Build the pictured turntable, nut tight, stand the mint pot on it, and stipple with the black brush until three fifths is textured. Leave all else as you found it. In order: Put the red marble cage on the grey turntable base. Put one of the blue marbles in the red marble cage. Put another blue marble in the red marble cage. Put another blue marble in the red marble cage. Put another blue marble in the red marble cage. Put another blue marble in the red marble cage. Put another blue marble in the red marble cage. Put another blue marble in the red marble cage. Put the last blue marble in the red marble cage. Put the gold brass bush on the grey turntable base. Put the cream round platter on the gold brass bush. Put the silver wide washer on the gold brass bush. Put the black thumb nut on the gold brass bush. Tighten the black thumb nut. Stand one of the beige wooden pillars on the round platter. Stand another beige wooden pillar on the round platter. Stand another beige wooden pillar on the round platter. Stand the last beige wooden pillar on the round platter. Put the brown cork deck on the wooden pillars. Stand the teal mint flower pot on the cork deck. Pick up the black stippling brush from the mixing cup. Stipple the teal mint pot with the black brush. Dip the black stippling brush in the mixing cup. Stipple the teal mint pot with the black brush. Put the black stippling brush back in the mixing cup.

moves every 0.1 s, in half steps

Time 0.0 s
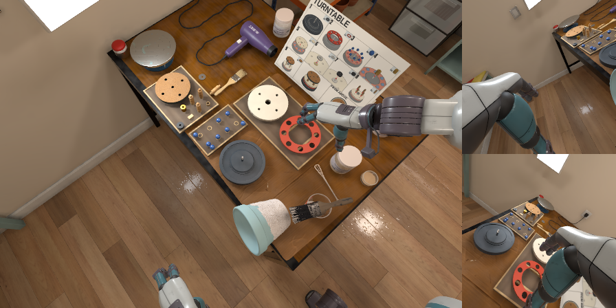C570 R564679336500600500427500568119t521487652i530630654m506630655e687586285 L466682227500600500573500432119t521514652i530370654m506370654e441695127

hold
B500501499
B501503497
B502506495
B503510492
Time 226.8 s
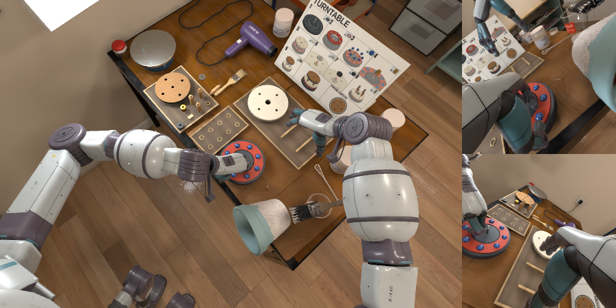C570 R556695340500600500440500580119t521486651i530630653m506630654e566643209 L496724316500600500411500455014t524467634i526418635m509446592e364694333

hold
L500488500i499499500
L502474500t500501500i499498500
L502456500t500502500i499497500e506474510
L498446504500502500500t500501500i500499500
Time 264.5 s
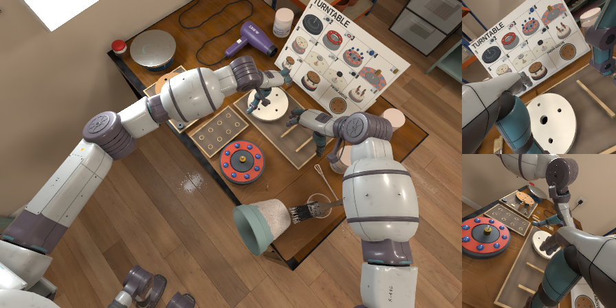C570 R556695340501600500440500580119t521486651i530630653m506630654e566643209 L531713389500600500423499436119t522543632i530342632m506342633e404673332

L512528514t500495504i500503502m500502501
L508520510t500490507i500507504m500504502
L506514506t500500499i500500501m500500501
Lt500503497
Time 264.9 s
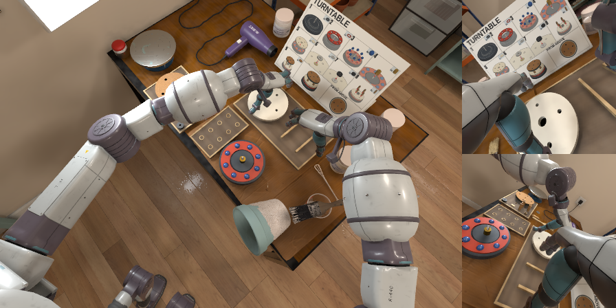C570 R556695340501600500440500580119t521486651i530630653m506630654e566643209 L532717391500600500423500436119t522538635i530345634m506343634e407674331

hold
L500500500
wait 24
L500504500i500501500m500501500
L500510500t501500500
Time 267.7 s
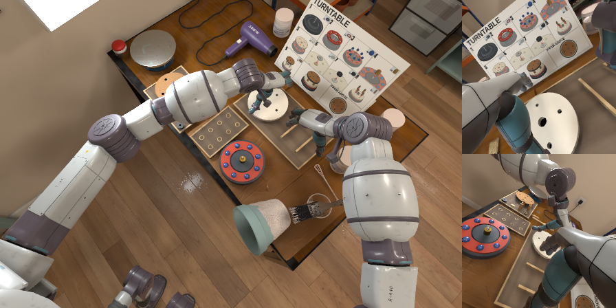C570 R556695340500600500440500580119t521486651i530630653m506630654e566643209 L532717391500600500423500436119t521541632i530343633m506342634e407675331

L500518500t500499501i500501501m500501501
L500524500i500501502m500502502
L500528500t500497502i500501501m500501500
L500530500t500499501i500501501m500501501e498508498
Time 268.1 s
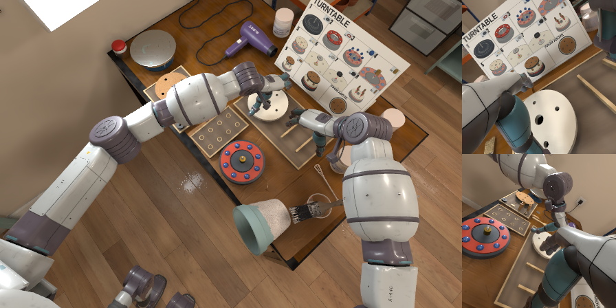C570 R556695340500600500440500580119t521486651i530630653m506630654e566643209 L532721391500600500423500436119t521540633i530344635m506344636e407677330

L500526500t500498501i500502501m500501500
L498520502t500496503i500504502m500502501
L498516500t500500501i500501500m500499500
L500512500t500497502i500502501m500501500
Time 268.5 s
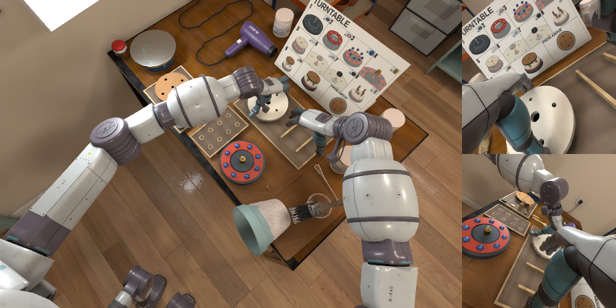C570 R556695340500600500440500580119t521486651i530630653m506630654e566643209 L532726391500600500423500436119t522537636i530347636m506345636e406678330

Lt500502499i500498500m500500501
hold
Lt500502499
Lt500500499i500503502m500502502
Lt500499500i500507505m500506505
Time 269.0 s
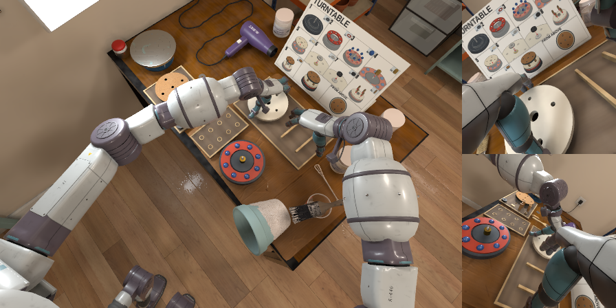C570 R556695340500600500440500580119t521486651i530630653m506630654e566643209 L532727391500600500423500436119t521539635i530345636m506345637e407679330

Li500510508m500509508
Lt500501500i500511509m500511509
Lt500501500i500500499m500502502
Lt500496503i500500498m500497497
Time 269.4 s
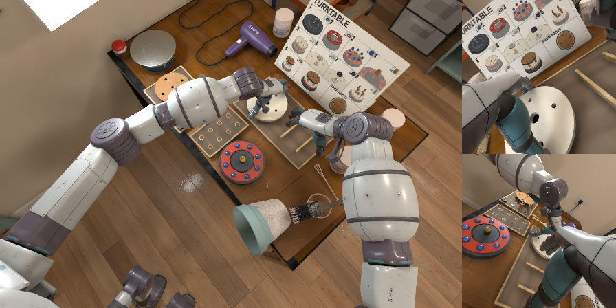C570 R556695340500600500440500580119t521486651i530630653m506630654e566643209 L532726391500600500423500436119t521539634i530354644m506354645e407678330

Lm500495495
Lt500493506i500504502m500502500
Li500504503
hold
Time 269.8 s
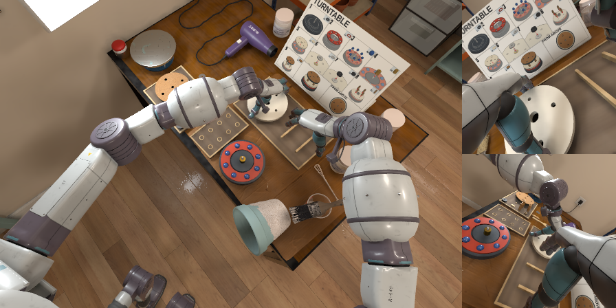C570 R556695340500600500440500580119t521486651i530630653m506630654e566643209 L532726390500600500423500436119t521537637i530353642m506353643e407678330

hold
L500500500m500501501
L500498500
L500494500
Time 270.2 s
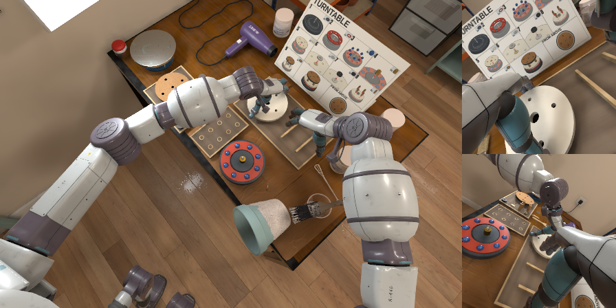C570 R556695340500600500440500580119t521486651i530630653m506630654e566643209 L532726390500600500423499436119t521536638i530354642m506353644e407678330

L500490502
L500486502t500497502i500504502m500502500
L500486500t500497502m500502500
L500486498t500496503i500504502
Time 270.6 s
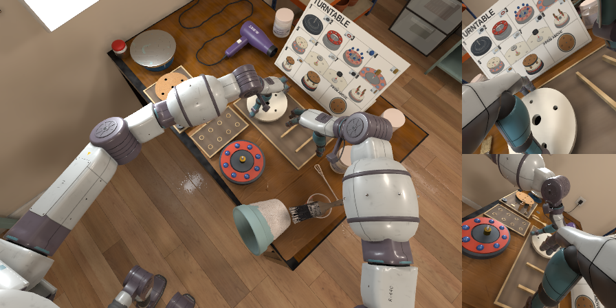C570 R556695340500600500440500580119t521486651i530630653m506630654e566643209 L532724391500600500423500436119t521532641i530357644m506355644e407677330

L500488500t500496503m500502501
L500490500t500495503i500505503m500503502
Lt500493504i500505503m500504503
L500498500t500492503i500505503m500504503
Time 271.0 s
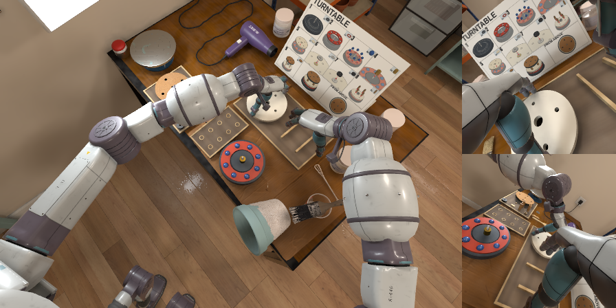C570 R556695340500600500440500580119t521486651i530630653m506630654e566643209 L532722390500600500423500436119t521527644i530361647m506358646e406677330

Lt500491503i500506503m500505503
Lt500491502i500507503m500505502
Lt501492502i500507503m500505502
Lt501492502i500507503m500505502
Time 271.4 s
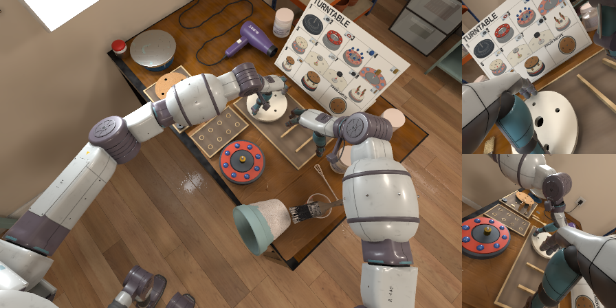C570 R556695339500600500440500580119t521486651i530630653m506630654e566643209 L532721391500600500423500436119t521518647i530366649m506363649e406676330

Lt501492503i500506503
Lt500492503i500505502
R500498500
R500488496 L500506502t501499501i500498499m500498500
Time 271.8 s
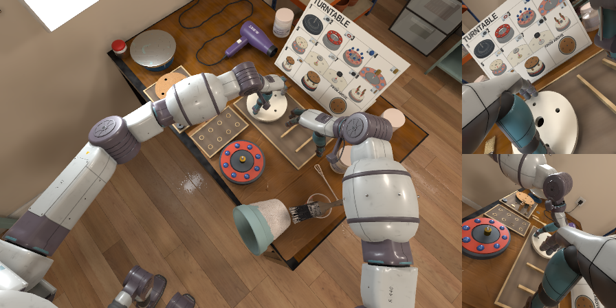C570 R556695339501600500440500580119t521486651i530630653m506630654e566643209 L532721390500600500423499436119t522512650i530371651m506365650e407676330

R502472492 L500502502t497507498i500492497m500495499
R502454484 L500496500t506516494i500485493m500490496
R501436478 L500488498t500512496i500491497m500495499
R501418470 L500480498t500508496i500493496m500495497
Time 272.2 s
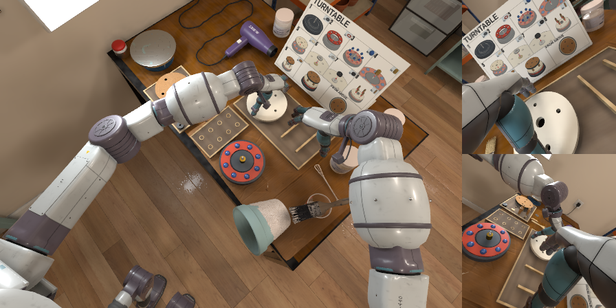C570 R556685336501600500440500580119t521486651i530630653m506630654e567639206 L532719391500600500424500436119t524526645i530358646m506358648e406676330

R501408462498502500500 L498474502498500498500i500498499m500499499
R503408448498506502500e511466456 L490472510494500494500t496505497i500495496m500495496
R502416434500510502500 L481470522488500490500t499502498i500498498m500498498e480490510
R506432416500516500500 L469476533484500484500t499505497i500496496m500495496
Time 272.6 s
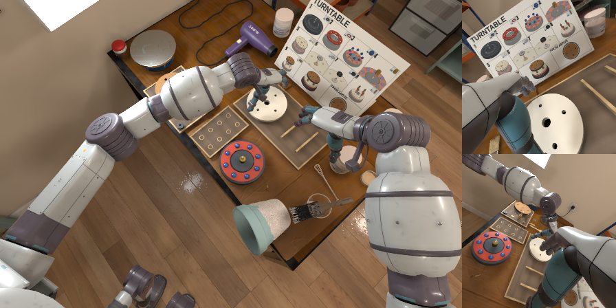C570 R557667325500600500444500583119t521486651i530630653m506630654e569632197 L530714393504600494423499436119t520529643i530355643m506354645e404675332

R506442404500522500500e517480394 L465470541480500480500t501507495i500494494m500493494
R505464390498526502500 L457484541476498481500t501509493i500490492m500490492
R507474390498528502500 L463484543476500481500t501511490i500489490m500489490
R507482390498530502500 L467488543478500483500t501508492i500491492m500492492
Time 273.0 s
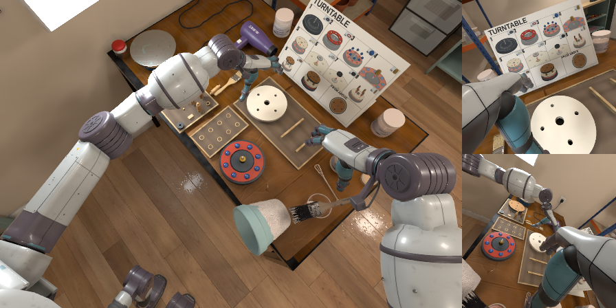C570 R558660306501600500458500591119t521486651i530630653m506630654e572629174 L524710400516597481424500436119t521539635i530346636m506345637e399675333

R505480390500530500500 L471490537482500484500
R505480390500530500500e495514386 L475490529486498486500
R507478392498528500500 L480492520488498488500t500501499
R507480394498528502500 L488494514492500492500
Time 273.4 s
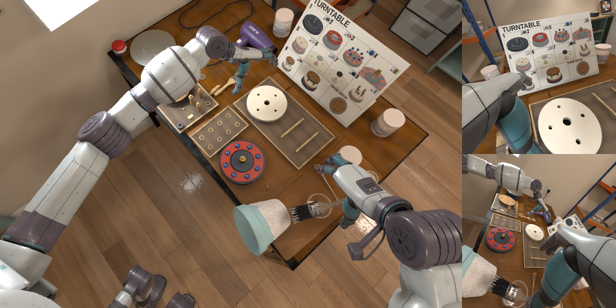C570 R559656284501600501478500598119t521486651i530630653m506630654e571632150 L519707406526592470424500435119t522544630i530340631m506340632e398675334

R505482396498528502500 L494498510494500496500
R506482398498526502500
R506482408498524500500
R506484426498520500500
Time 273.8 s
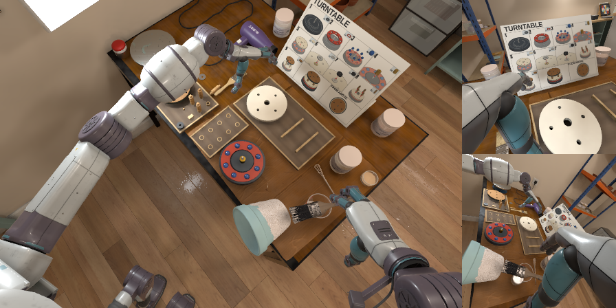C570 R560652261500600501499499600119t521486651i530630653m506630654e567636131 L518707407527591468424500435119t522545630i530340631m506340631e399675334

R505488444498514500500
R503492462498510500500
R499494476498506500500
hold
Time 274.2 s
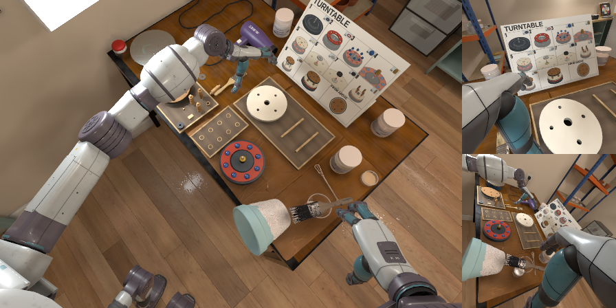C570 R560651254500600500505500600119t521486651i530630653m506630654e564640124 L518707407527591468424500435119t522545630i530340631m506340631e399675334

hold
R500500502500500500500
hold
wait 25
R502500498
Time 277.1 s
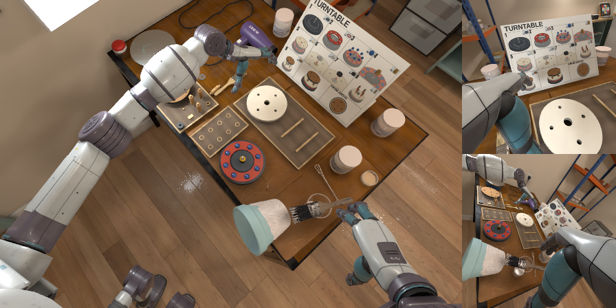C570 R560650254500600500505500600119t521486651i530630653m506630654e564639123 L518707407527591468424500435119t522545630i530340631m506340631e399675334

hold
R504500498500502500500
R504500498
R506502498500502500500
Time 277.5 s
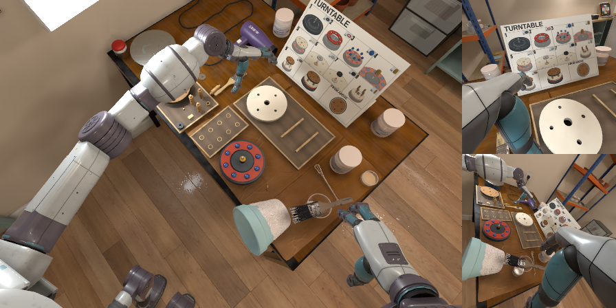C570 R561650254500600500506500600119t521486651i530630653m506630654e564640123 L518707407527591468424500435119t522545630i530340631m506340631e399675334

R506502496500502500500
R508500496
R508500496500504500500
R510500496
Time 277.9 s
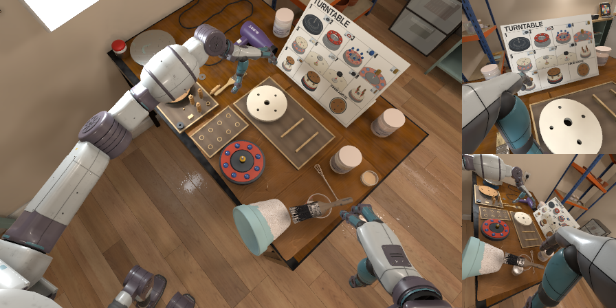C570 R562651253500600500508500600119t521486651i530630653m506630654e564640122 L518707407527591468424500435119t522545630i530340631m506340631e399675334

R510500494502504500500
R512500492502504500500
R512502492500506500500
R512502494500506500500
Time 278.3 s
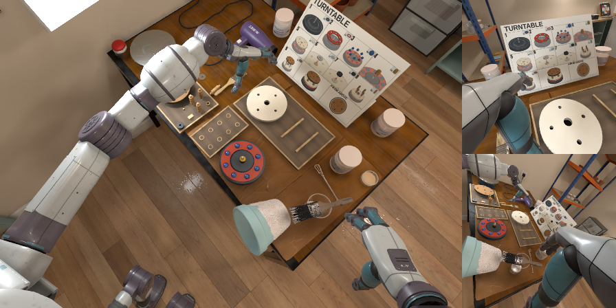C570 R565651251500600501511499599119t521486651i530630653m506630654e563641121 L518707407527591468424500435119t522545630i530340631m506340631e399675334

R512502494500506500500e496498490
R514502492502504502500
R516500490502506502500
R516504490502506500500
